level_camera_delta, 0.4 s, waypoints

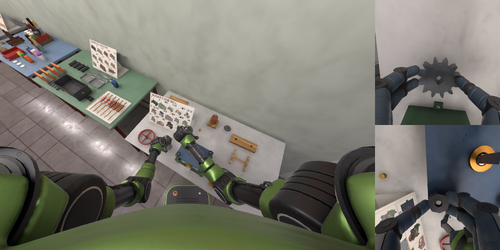R -2 874 379, 0 100 1, -42 0 -91, 22, tips 0 -20 144, 12 21 146, -12 19 146. L -165 1034 384, 0 100 0, 47 0 88, 56, tips 0 37 145, 12 -36 146, -12 -37 146. Base. Head 0 60. Camera 1094, 0 87 50, 100 0 0

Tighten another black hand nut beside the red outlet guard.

R502500498500505500485t500531483i500474489m500477490 L500499500500500500485t500483496i500514497m500516497 B500500500 E500500
